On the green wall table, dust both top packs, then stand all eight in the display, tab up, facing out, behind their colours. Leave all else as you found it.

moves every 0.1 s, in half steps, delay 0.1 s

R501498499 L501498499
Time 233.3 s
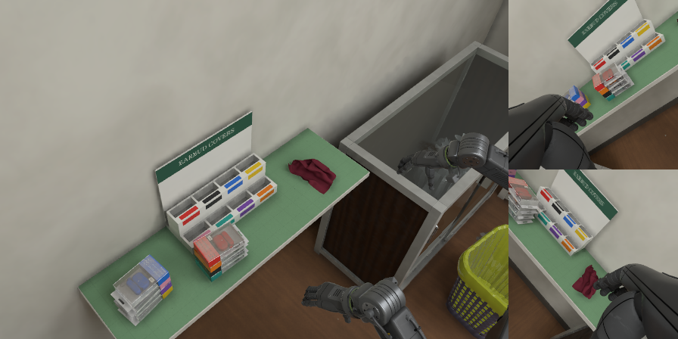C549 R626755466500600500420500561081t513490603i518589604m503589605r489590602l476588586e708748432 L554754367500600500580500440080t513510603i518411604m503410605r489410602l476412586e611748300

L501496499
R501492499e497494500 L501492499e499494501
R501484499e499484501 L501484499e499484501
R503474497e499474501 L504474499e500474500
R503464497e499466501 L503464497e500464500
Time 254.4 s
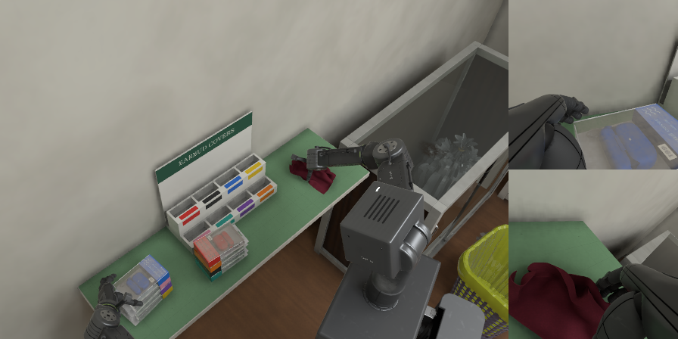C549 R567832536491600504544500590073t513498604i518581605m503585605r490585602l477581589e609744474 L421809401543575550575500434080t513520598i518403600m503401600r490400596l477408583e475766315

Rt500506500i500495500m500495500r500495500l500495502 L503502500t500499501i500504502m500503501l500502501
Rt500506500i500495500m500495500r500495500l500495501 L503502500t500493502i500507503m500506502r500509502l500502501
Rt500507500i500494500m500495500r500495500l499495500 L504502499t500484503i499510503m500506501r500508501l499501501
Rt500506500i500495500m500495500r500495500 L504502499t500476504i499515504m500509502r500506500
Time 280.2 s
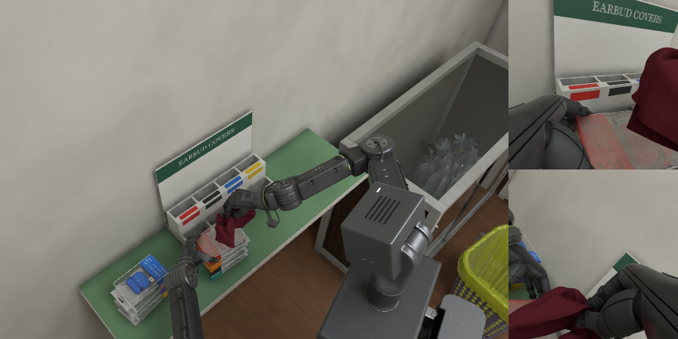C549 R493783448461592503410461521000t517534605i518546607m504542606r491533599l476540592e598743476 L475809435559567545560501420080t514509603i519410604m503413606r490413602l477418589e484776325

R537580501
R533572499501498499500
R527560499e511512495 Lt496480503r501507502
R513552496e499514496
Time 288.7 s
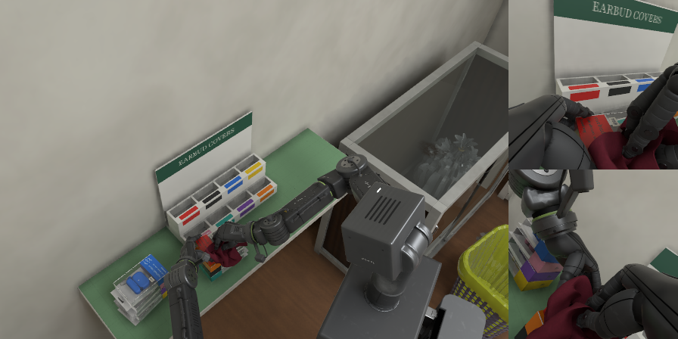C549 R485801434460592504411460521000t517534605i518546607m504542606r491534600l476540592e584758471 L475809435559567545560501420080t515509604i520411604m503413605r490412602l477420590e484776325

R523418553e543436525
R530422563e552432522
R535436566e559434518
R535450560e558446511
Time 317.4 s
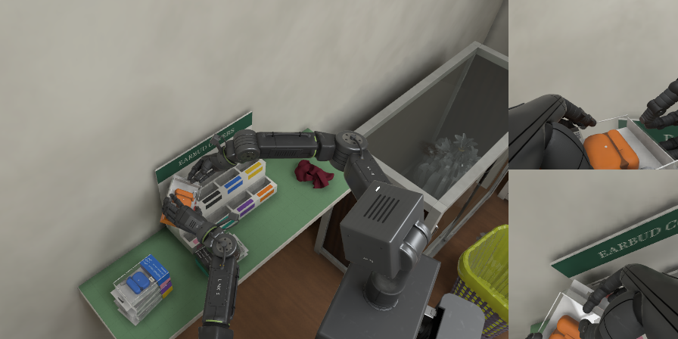C549 R465760465434548442468551580026t513530602i518549604m504586605r490585602l477569591e576739475 L459768449466542584579561502077t513508603i517421607m502415606r489416603l476411585e490777338

Rl499499500 Lt496488501i500496499m503517500l498502501
Rl500499500
Rr500498500l500498500
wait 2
Rl500498500
R502498493r500498501 L501498499t498494501i500499500m502508501r501505501l499501501
R504498493 L500500497t501500500i500501500m500501500r500500501l501500500
R506496492 Lt500501500i500499500m500499500r500499500l500499499
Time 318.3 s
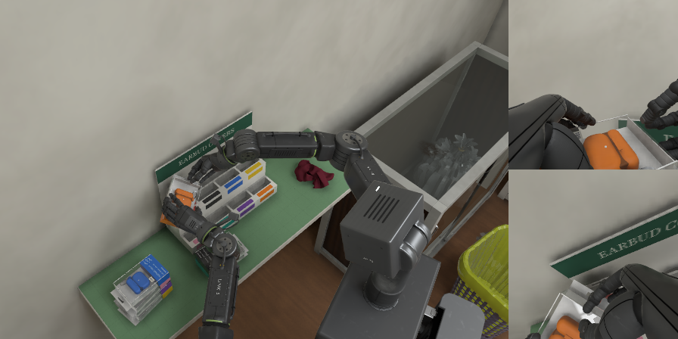C549 R465760465434548442468551580025t513530602i518549604m504586605r490585602l477565591e576739475 L459768449466542584579561502079t513509603i517420607m503414606r489415603l476411584e490777338

R504496490r500498500 L502500496t500501500i500498500m500499500r500499500l500499499
Rr500499500 L507490482t500501500i500497499m500498500r500498500l499497498
R503496492 L517478457t500502500i500497499m500497500r500497500
R514500503507498499500r500499500 L524470438493504498500t500503499i500493498m500495499r500495499l500496497
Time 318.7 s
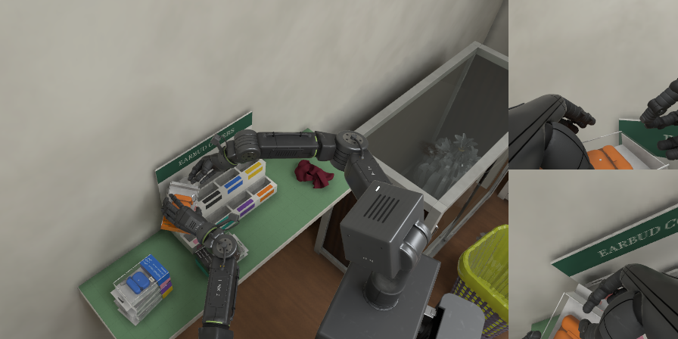C549 R465760464434548442468552579024t513530602i518549604m504583606r490583602l477565591e577739475 L460767448466541584579561502080t513511603i517419607m502412606r489413603l476409583e490777337

R535504519523496498500t500502500i500499500 L530472433482512495500t500508496i501482493m501490495r501490495l500492493e463488441
R557510537537492495500t500496502i500499501m500496499r499495500l500494500 L532484444470520492500t500504498i501485494m501494496r501494497l500494495
R572512550545488495500r499495500 L533502460465524489500t500507496i501486492m501490494r501492495l499492493
R582514557547488494500t500497502i500498501m500495500r500495500l500494500 L535520475461524488500t500499500i500493496m500499499r500499500l500499500
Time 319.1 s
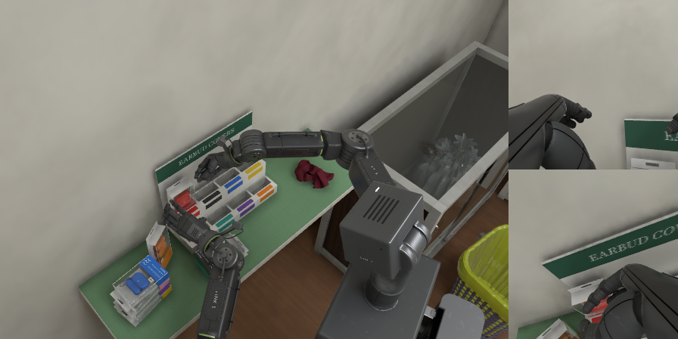C549 R471762468437556447466541585024t513529603i518549605m504581605r490580602l477562591e581738476 L464764438473551582581559491080t513517600i517407603m503404602r489405599l476402577e486777328

R589514564550488494500t500500501i500497501m500495501r500495500l500495500 L533536488461524488500t500504497i500490493m500495496r500495497l499496496
R593512566548488493500t500502500i500496500m500494500r500495500l500495500 L533548499461524488500t500499500i500497497m500501500r500499500l501500500
R595510567548486493500t500504500i500494500r500495500l500495500 L530558505461524488500t500503498i501493495m500498499r500497498l500497497
R598510567548486493500t500504500m500495500r500495500l500495500 L531564509461524488500t500500499i500499498m500501501r500500499l500501501e481470512
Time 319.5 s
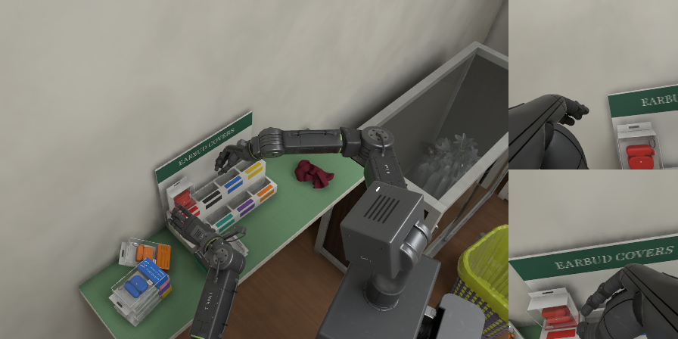C549 R486764479442571461461518590020t513528605i518545606m504575605r489574602l477556591e594736477 L470771436487569571581548468080t513519599i517402600m503400599r489401597l475398574e481772325

R599510569548486493500m500495500r500495500l500496500 L528568512461524488500i500500499l500502502
R599512569548486493500t500504500m500495501r500495500l500495500 L528572515459524489500i500501499l501503503
R596514566548486490500t500504500m500495500r500495500l500496500 L525576515459524489500t501500500l501503503
R591516563548486490500t500505500m500495500r500495500l500496500 L524576513461524488500t500500501i500498498r500500501l500502502
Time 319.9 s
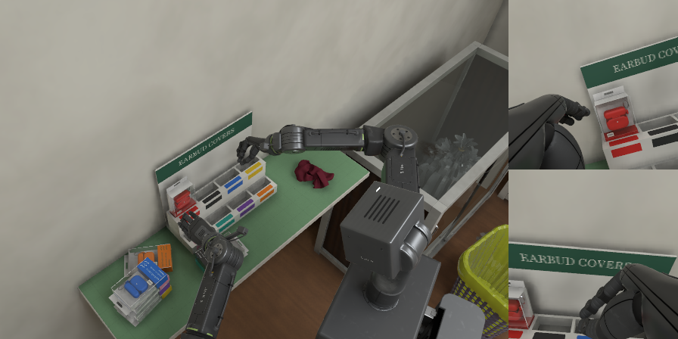C549 R502767491448582478454495589011t513532605i518542605m504569606r489568602l477550591e610733476 L475783439500584554578534447080t513519598i517404601m503401600r489401596l476402578e479768328

R585522557548486490500t500505500m499495500r500495500l500495500 L521578510461524488500i500498497l500502502
R574530551547486491500m499495500r500495500 L515578507461524488500
R560542542545486490500t500503499m500495500r500495500l500497500 L511578506459522489500e503476544
R542556532543488490500m500494500r500495500 L507576504465520489500e506480541
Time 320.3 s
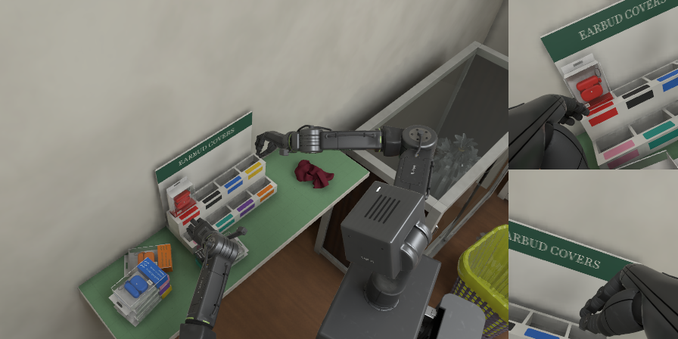C549 R516771502454589497447474581006t512534605i518543606m503563605r489562602l477545592e622729472 L479797440512594533571515431080t513519599i517403599m503401600r489401597l476404580e479765333

R522574523538490491500m500495500r500495500l500499500 L506574503473516492500
R508582514527492494500m500495500r500495500 L503558500483510497500
R498582507m500494500r500495500 L503536497
R497564503m500495500r500495500
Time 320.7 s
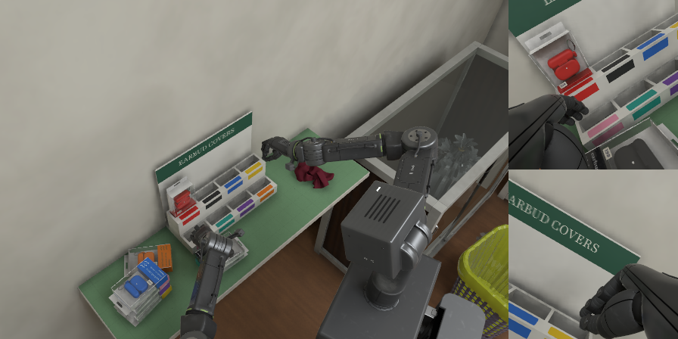C549 R520783507458590513441462571003t512535605i518543606m503557605r490556602l477544592e624730471 L480809441518597517565501424080t513519599i517402598m503401600r489401597l476404580e480763339

R497536500503500500500m500494500r500495500 L502502496500500500500
Rm500494500r500495500
Rm500494500r500495500
Rm500494500r500495500
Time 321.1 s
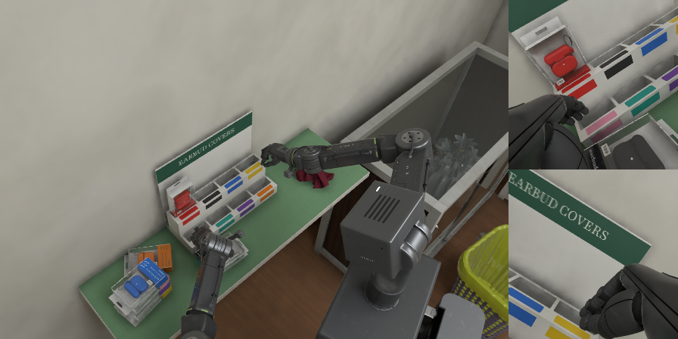C549 R519790507458590514440461570000t512535605i518543606m503550606r489550602l477544592e621732472 L480810440518597516565500424080t513519599i517402598m503401600r489401597l476404580e481764339

Rm500494500r500495500
Rt501504499i500497499m500499499r500494500 L501504499
Rt501512496i499493497m500498498 L506530497500502500500
Rt502518493i499490496m500498498 L510558496500506500500
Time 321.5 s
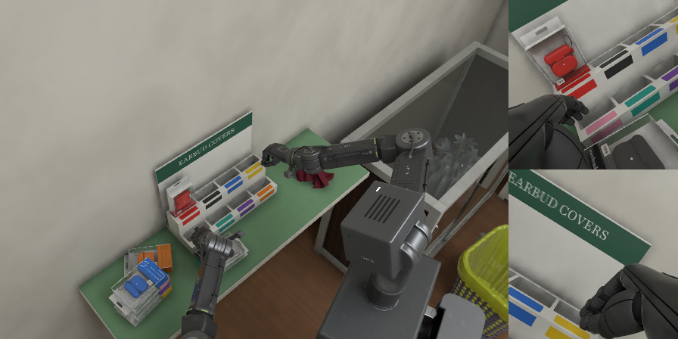C549 R519790507458590514440461570000t512535605i518543606m503544605r489544602l477544592e621732472 L480811440518597516565500424080t513519599i517402598m503401600r489401597l476404580e481764339

Rt503524489i498487494m501495498 L513568496
L514562495500506500500
L511546495500504500500
Rt501503499i496499500m500497499 L509534495t500498501m500503502r500504502l500502502
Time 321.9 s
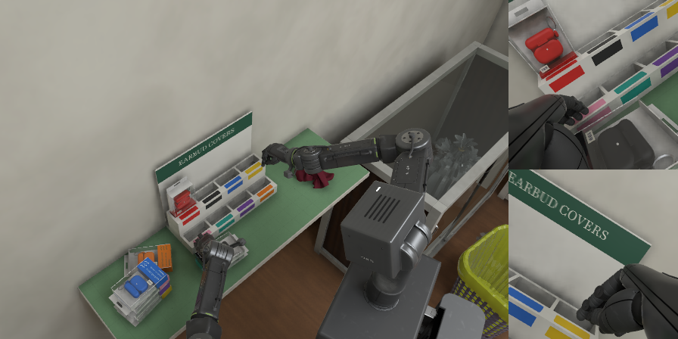C549 R519790507458590514440461570000t513545602i521537604m504545605r489542602l477544592e621732472 L482821440519597515563500422080t513519599i517402598m503401600r489401597l476404580e484768339

L506520497t500496502i500501502m500505503r500506503l500504503
L503512497t500496502m500505503r500506503l500504503
Rt502503499m500497499 Lt500496502i500503502m500505503r500505503l500506504
Rt503508496i499493497m500496498 Li500507504m500505503r500504502
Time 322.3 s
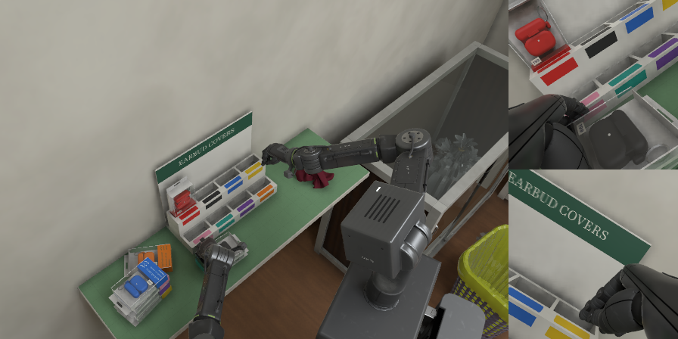C549 R519790507458590514440461570000t511543602i518541605m503545605r489542602l477544592e621732472 L482825440519597515562500422080t513516600i517403600m503406603r489407600l477408583e485770340

Lt500498501i500507504m500505502r500504502l500504503
Lt500495502m500505501r500505501l500502501
Rt503506498i499496499 Lt500496502i500507503m500505501l500499499
Ri499496498 Lt500501499i500502500m500505500r500505500
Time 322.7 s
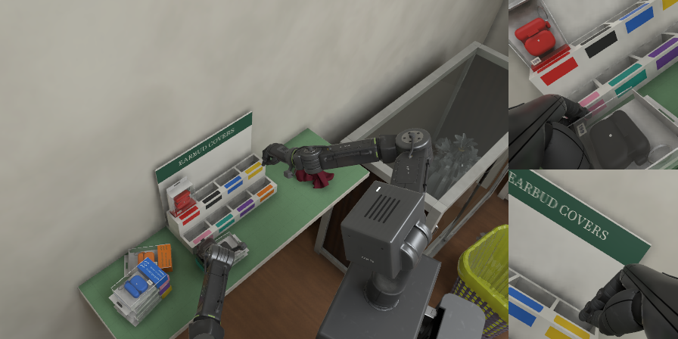C549 R519790507458590514440461570000t510543602i518539604m503545605r489542602l477544592e621732472 L482825440519597515562500422080t513514602i517408603m503412605r489412602l477412585e485770340

Rt503507497i499495498 Lm500505500r500504500
Rt504511495i499493497m501495498 Lt500499500m500504500r500504500
Rt504514493i499491496m501495497 Li500498499m500505500r500505500
Rt504509496i499493497m501496498 Lt500498501m500501500r500501500l499501501
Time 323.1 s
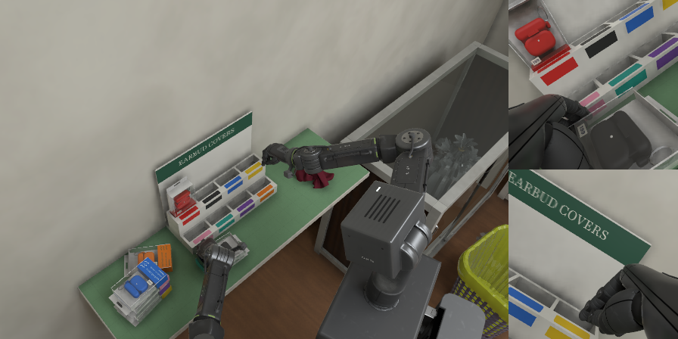C549 R519790507458590514440461570000t510544602i518540605m503545605r489542602l477544592e621732472 L482825440519597515562500422080t513515601i517410603m503416605r490416602l477412585e485770340

Rt503502499i499498499m500497499 Lt500493502i500501501
Rt502503499i498498499 Lt499488503i500504501m500502500l499501501
Lt499490502r500502500
Rt504515492i498491496m501494497 Li500504502m500506501
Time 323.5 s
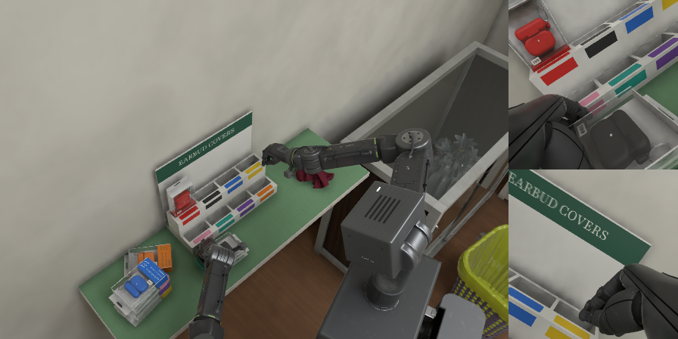C549 R519790507458590514440461570000t510543602i518539604m503545606r489542602l477544592e621732472 L482825440519597515562500422080t514511602i517411604m503415605r489416602l476412586e485770340

R499498496t504514493i499492496 Lt497493502m500507501r500504501l500501501
R485486484490504501500t504509495i500494497m501496497r500501500l500501500 L501498499t497486502i500508502m500510500r501506501l501502501
R465468470477510505500t505500499i502499499m501496498 L500496497t497482503i500513503m501510500
R449452455466514508500t503487502i501512502m500503499r500507500l500507500 L500494497t498480503l501500500
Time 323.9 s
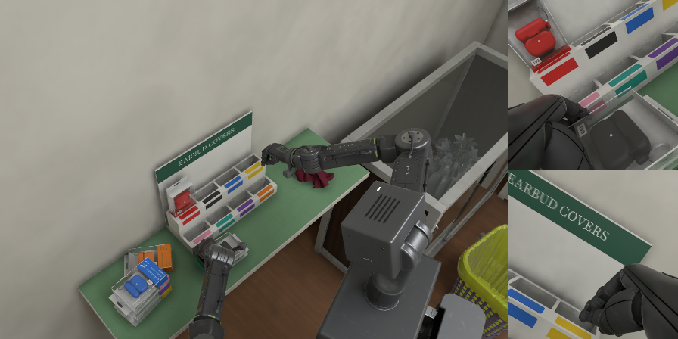C549 R518789506458590512441463572000t510544602i518538604m503546605r489542602l477544592e621732472 L482825440519597516562500422080t514511602i517412604m503416605r489417602l477413586e485770340

R439442445460516510500t502487503i500508501m500501500r500503500l500504500 L500492497t497481503i500509502m501510500
R435438441457516510500t502485503i501512502m500505500r500507500l500507500e456502515 L500480497i500508502
R432438440457516510500t503489503i500508502m500501500r500502500l500502500 L500466497l500502501
R432438443457516510500t503486503i500512502m501506500r500508500l500507500 L500448497507496502500e485482493
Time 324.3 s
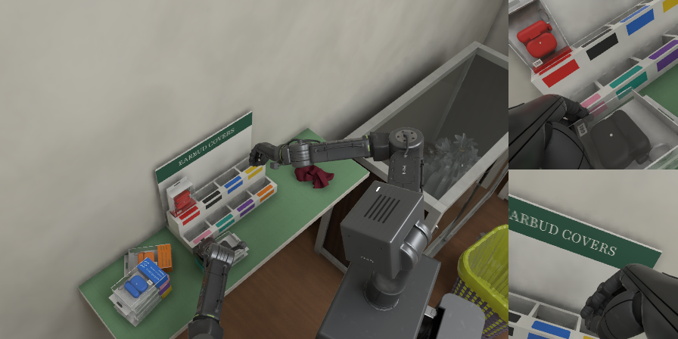C549 R508780498453588496450477584000t511534603i518546604m503549605r489548602l477550592e616733474 L482823440519597515562500422080t513510603i518413604m503416605r490416602l477412586e485770340

R432440443456514509500t501496501i499504500m501502500r500502500l500502500 L500434497515488505500e483488485
R433442445455514510500t500492500i500507500m500507500r500507500l500507500 L497424497524480508500m500511500l499500500
R436444445455514510500t500489500i500510500m500510500r500509500l500510500 L493420498529476511500
R438446446456514512500t500484500i500515500m500515500r500515500l500513500 L487420501534474512500
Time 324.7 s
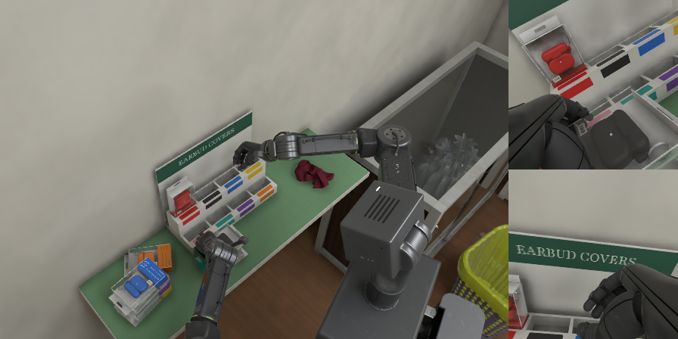C549 R496771489447582479459497591016t512525604i518554605m503554605r489554602l477556592e606734476 L482813440515596525567508427080t514510603i518412604m503415605r490415602l477412586e482768337

R438450446456512512500t500482500i500517500m500516500r500517500l499517500 L482422504537474512500
R437452449456512512500i500513500m500513500l501511500 L476426507537474512500t496482502m501512500
R437454452456510512500t500492500r500508500l501506500 L470428506538474511500
R442456453456510512500l501501500 L469432508539474512500e511518495
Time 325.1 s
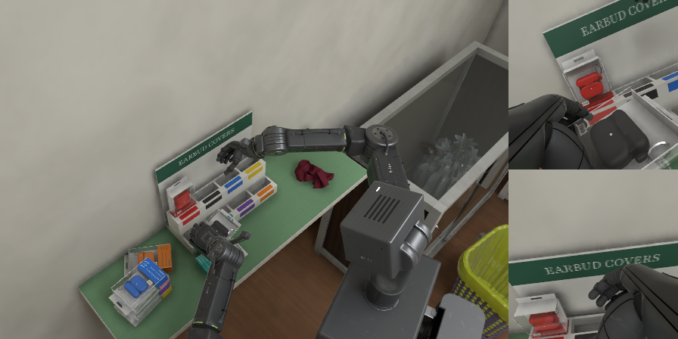C549 R485762480440571463465518592052t512507604i518572605m503571605r489572602l477574592e597734477 L478800442504589545576526441080t513510603i518412604m503415605r489415602l477412586e482771333

R444456453454510513500l500501500 L466434508539474512500
R449460455456510512500l500502500e453500498 L466436508539476512500
R451462458456510512500e456496498 L464436506539476512500t496484502m501513500r501508501l501500500
R467472468469506508500e470498498 L464438506539476512500
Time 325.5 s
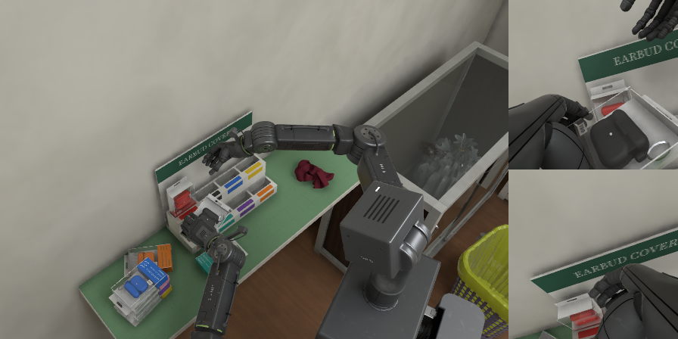C549 R475755473433555450468539586056t512505604i518573605m503573605r489574602l477575592e588735477 L472788445491577563581542460080t514510603i518412604m503414605r489415602l477412585e484774332

R482482481483504505500 L463438505542476512500
L463438505542478512500t495484502i499510503l500502501
L466438505542480512500
L469438505539482512500e521508519
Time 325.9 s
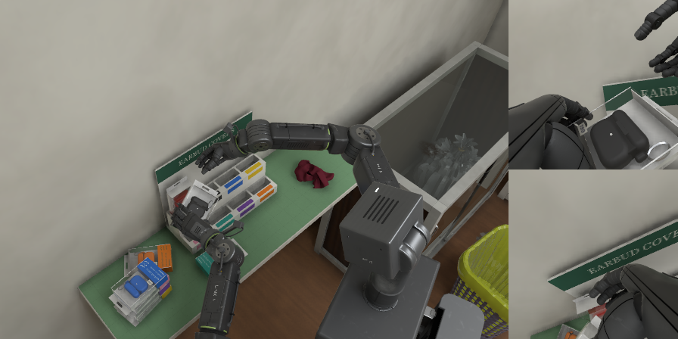C549 R472752470430547446469547582056t512505604i518573605m503573605r489574602l478574592e585735477 L465778446477560577582554482080t513510603i517411604m503414605r490415602l477412585e488777333

L470440504538482511500e518504522
L480454502528486509500i500512503l501500500
L489474500517492506500
hold
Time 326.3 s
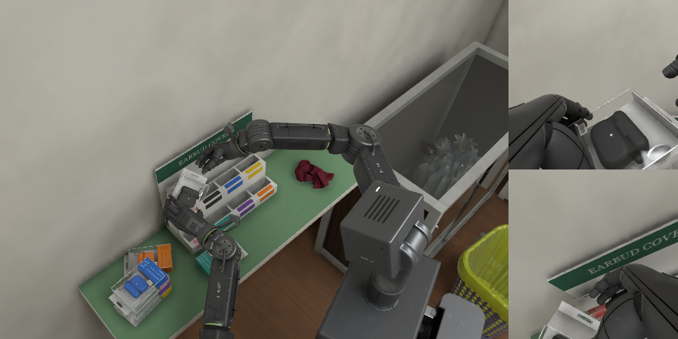C549 R472752470430547446469547582056t512505604i518573605m503573605r489574602l478574592e585734477 L460768448467543584580561500080t512510603i518411604m503415605r490415602l478412585e491778336

L500496497t497485502i499510502l499502501
hold
hold
R492506500497496500500 Ll500499500
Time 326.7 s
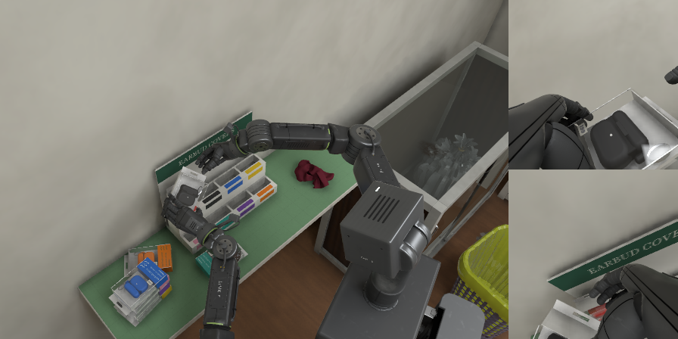C549 R472752470430547446469547582056t512505604i518573605m503573605r489574602l478574592e585734477 L460768448466541584579561502080t512510603i517412604m503414605r490415602l477412585e491779337

R480514500496492498500
R472526485
R471530467 Lr500508502l500504502
R477530458
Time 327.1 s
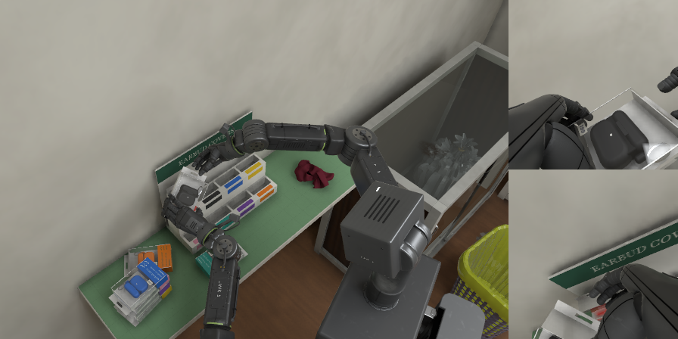C549 R469755469432547443466549580056t512505604i518573605m503573605r489574602l478574592e582735477 L460768448466542584579561501080t512510603i517412604m503414605r490415602l477411585e491779337

R483522459t500503500i500497500m500497500r500498500l499499500
R489516466t500505500i500495500m500495500r500496500l499497500 Lt497485502i500509503m501514501r501507501l500499500
R495510472t500505500i500495500r500495500l499497500
Rt500505500i500495500m500495500r500495500l499500499
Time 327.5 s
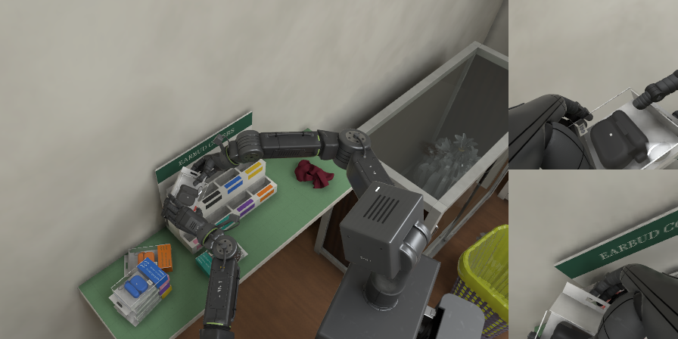C549 R466759463432547443466549580050t512508604i518570605m503570605r489571602l477570593e579738476 L460768448466542584579561502080t513510603i517411604m503415605r489415603l477412586e491779337

R500502489t500505500i500495500m500495500r500495500l499502498 Lm501513500l500502501
Ri500495500m500495500r500495500
Rt500504500i500495500m500495500r500495500l500506498
Rt500504500i500495500m500495500r500495500l500506499
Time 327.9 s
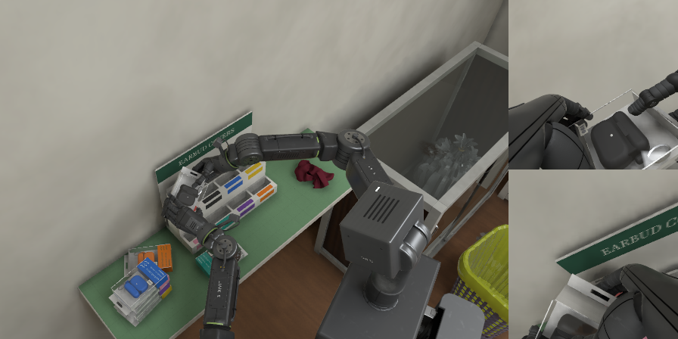C549 R465760462432547443466549580039t513513604i518564605m503564605r489565602l477570592e578738476 L460768448466542584579561501080t513510603i518411604m503415606r489415603l477412586e491779337

Rt500504500i500495500m500495500r500494500
Rt500504500i500495500m500495500r500494500
Rt500504500i500495500m500495500r500494500
Rt500499500i500499500m500495500r500494500
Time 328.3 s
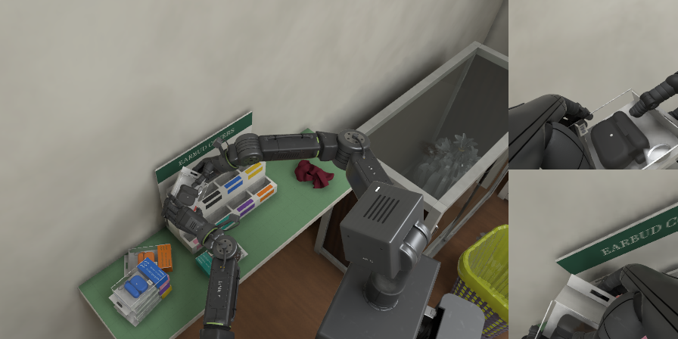C549 R465760462432547443466549580030t513517605i518559605m503559605r489559603l477575591e578738476 L460768448466542584579561501080t513510603i518411604m503415606r489415603l477412586e491779337

Rt500505499i500498499m500500499r500498499l500499500
Rt501515497i500494498m500499499r500497499
Rt502524493i500490497m500497498r500496499l500498501 Lt499489502i499509502m501510500r500505501
Ri499489497m500495498r500497499 L499498496t499496501i500503501m500503500r500502500l500501500
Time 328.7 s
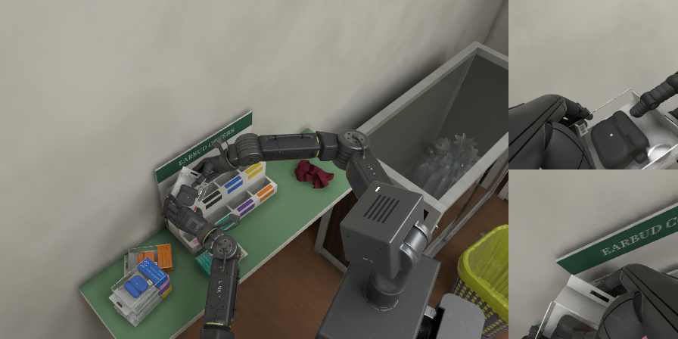C549 R465760462432547443466549580028t513518604i518558605m503558605r489558602l477574591e578738476 L460768448466542585579561501080t513510603i517411604m503415606r489415603l477413586e491779337

R500496494t502522493i499488497m500494498r501496499 L499500496t500501500i500499500m500499500r500499500l500499500
R502496493t502521494l501500500 L499498493t499501500i500498499m500499500r500498500l500498499
Rl500501500 L503496489t499501500i500498499m500498500r500498500l500497498
R503496492 L512486469t499501500i500498499m500497500r500497500l500497498
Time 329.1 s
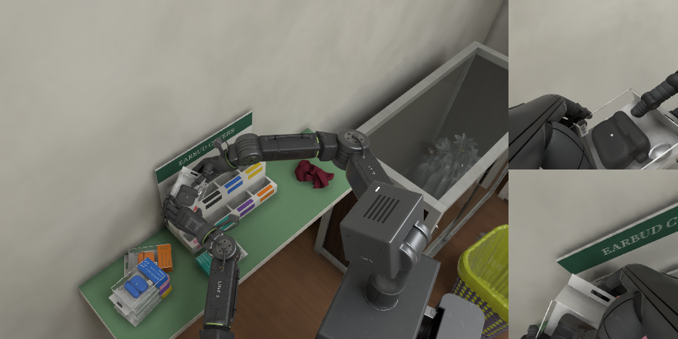C549 R465760462432547443466549580027t513519604i517558605m503558605r490558602l477574592e578738476 L459768448466542584579561501080t513513602i517409604m503413606r489413602l477411585e491779337

R504494496501498499500 L521474447499502499500t500502499i500493496m500496499r500496499l500496497
R511486512514494497500 L528472434487508495500t500508495i500488492m500490495r500490495l499491493
R521478530528490498500 L533478433476516492500t500504498i500494496m500497498r500496498l500496497
R526470544540488498500 L534496448466522491500t500504497i500493494m500493496r500493496l499493494e456472448
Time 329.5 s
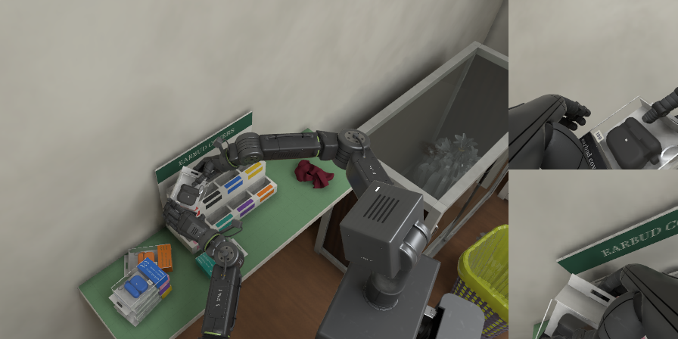C549 R466758462434549444465546582027t514519604i517558605m503558605r490557602l477574592e578738476 L463765440469545584580560498080t513518600i517403600m503407603r489407600l476405580e489780331

R531466550542486498500 L535518464462524489500t499500500i500499499m500499500r500499500l500498498e458466459
R533462552545486498500t500521494 L536540482459526489500t500503498i500493495m500493496r500493496l499495495
R533462552545486498500 L533554494459526489500t500502498i500497498m500496497r500496497
R531460547545486498500 L532568502459526489500i500499499l500499499
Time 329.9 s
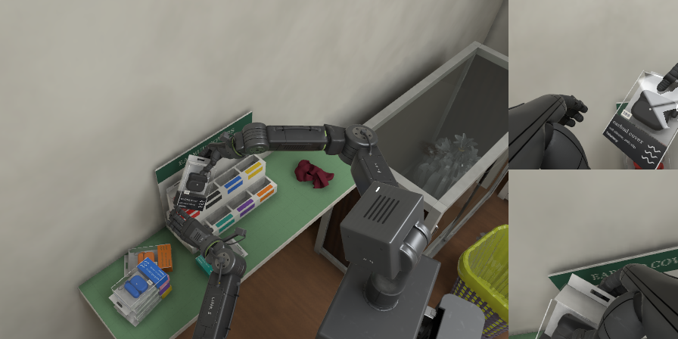C549 R471754471439563452459526587027t514519604i517558605m503558605r490557602l477574592e582734477 L469769434482563575581553475080t513520598i517398596m503402601r489401597l476400576e483776324

R529458544544486497500 L531576506461526488500t500499500i500503502m500501500r500501500l501503503
R526460542544486497500 L531584512461526488500i500504503l501504504e486478514
R522462537545486495500 L529588513461526488500i500500501m500499500l500504504e487476521
R519468534547486497500 L528592515459526489500t500495502i500501500m500501500e489476527
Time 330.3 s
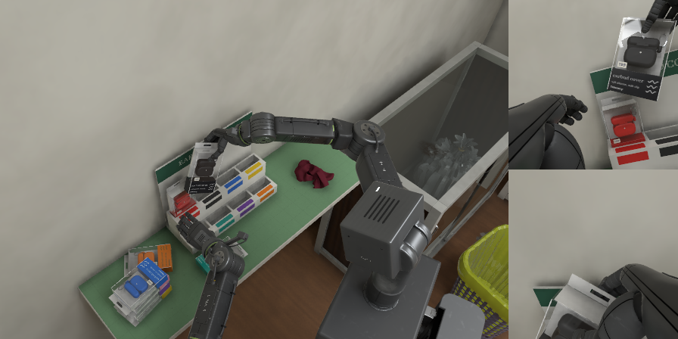C549 R476748480443575465452504588027t513519604i517558605m503558605r490557602l477574592e586731478 L474782436497579561579539453080t513520598i517400597m503401600r489401596l476402578e481772324

R515472530547488497500 L525590515461526491500t500500501i500502501e495478532
R511482526547488497500 L522590515462526489500t500497501i500504502e498478538
R507492519545488495500 L518590513462524489500t500490503i500507503m500503501
R504508513545488495500 L514588512462524489500t500481505i500511504m500505502
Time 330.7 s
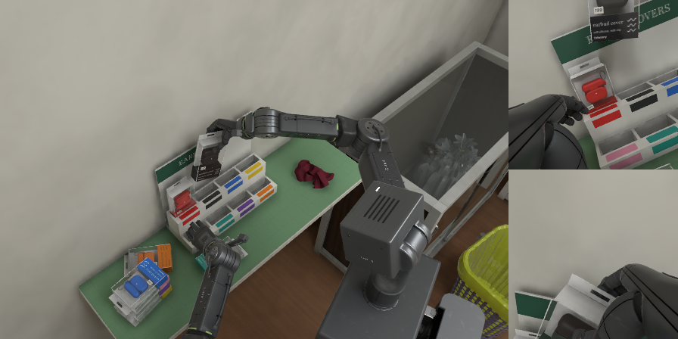C549 R478744486447583483446483582027t513519604i517558605m503558605r490557602l477574592e589729478 L479798438509591541572522434080t513518599i517402599m503402599r489401597l476404580e480769329

R500526508544490497500 L511586509462524489500t500502500i500499500m500498500
R497558503534492498500t499521494m501495499 L507580504468520492500t500510497m500497500
R494588500524494499500 L503572500478514494500
R493606498e494536497 L500550497
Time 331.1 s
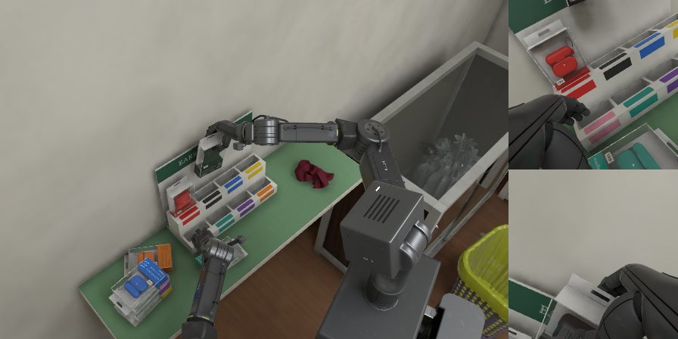C549 R478750488450586499441466573027t513519604i517558605m503558605r490557602l477574592e590730478 L480813439518596520564504423080t513516600i517403600m503401600r489401597l476404580e481766336

R492610497e492532497
R493600496
R496582496
R499550496
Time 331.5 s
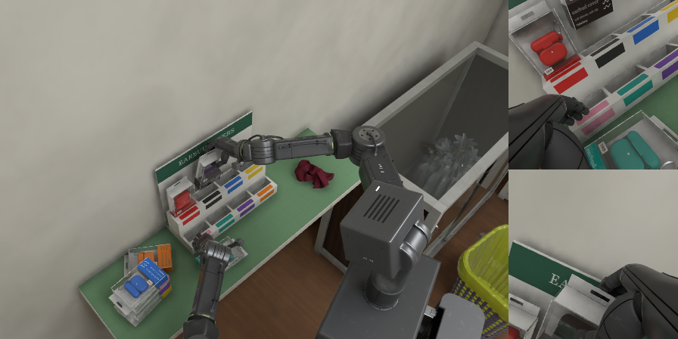C549 R477768489450586502440463571027t512519604i517557605m504558605r490557602l477574592e589736477 L480818439520597516562500422080t513520599i517402599m503401600r489401597l476404580e482767338

hold
R502506496
hold
hold
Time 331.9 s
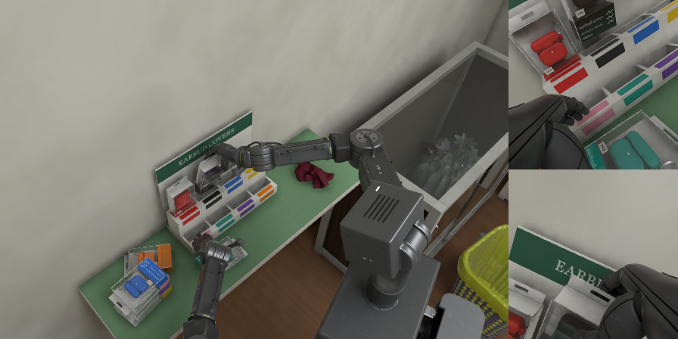C549 R477773488450586502440464571027t512519604i517557605m504558605r490557602l477574592e589738477 L480818439520597516562500422080t513520599i517402599m503401600r489401597l476404580e482767338

hold
R490508498499496499500t500518495i500490498m500496499r500497499 L504530499499498501500
R482518501496492498500t500516496i501492498 L508558500499496501500
R483526500t499514497m500497499 L511572500499494501500e527524516
R490524498t499513497i500493498r500498499 L510562502
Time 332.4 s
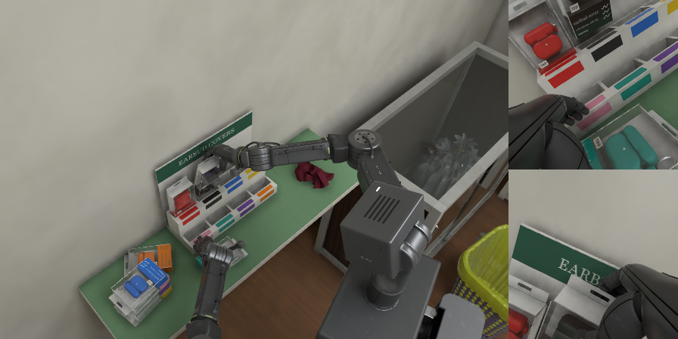C549 R475775489450587499438465570027t512518604i518558605m504558605r490558602l477574592e587739477 L481824440519597516563500422080t513520599i517402599m503401600r489401597l476404580e484769339

R499520496t499512497 L508546500500496500500
R504516496i500495499m500498500l500501500 L507532499t500496502i500503502m500504502r500501501l500503502
R514510495t500512498r500499500 L506520497500498500500t500493503i500505503m500506503r500503503l500505503
R520506495501500499500t501511498i500495499 Li500505503
